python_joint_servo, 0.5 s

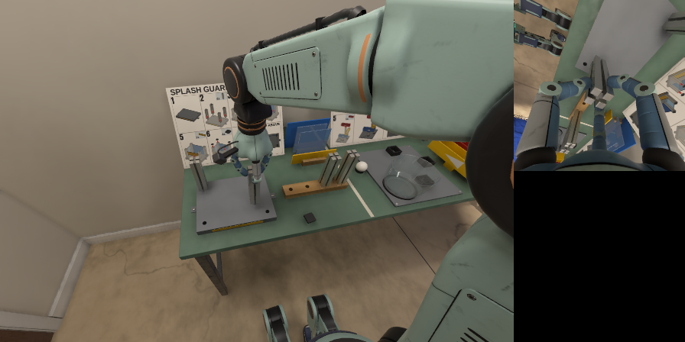R joints -20 2 99 -5 69 21, 397 133 184, 0 -1 -100, 100 0 0, 29, tips 0 -21 145, 19 11 146, -21 12 146. Torso joints 145. Base. Head -12 48. Camera 61 194 574, 65 -14 -74, -21 -98 0
arm.servo_j([-0.346, 0.032, 1.729, -0.079, 1.196, 0.373])
arm.gripper.move(0.029)
arm.move_thumb(0.000, -0.021, 0.145)
arm.move_index(0.019, 0.011, 0.146)
arm.move_middle(-0.021, 0.012, 0.146)
torso.move(0.145)
base.move(0.000, 0.000, 0.000)
head.move(-0.208, 0.838)

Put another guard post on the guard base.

arm.servo_j([-0.519, 0.078, 1.696, -0.106, 1.198, 0.553])
arm.gripper.move(0.014)
arm.move_thumb(0.000, -0.008, 0.139)
arm.move_index(-0.004, 0.002, 0.134)
arm.move_middle(0.001, 0.003, 0.135)
head.move(-0.205, 0.838)
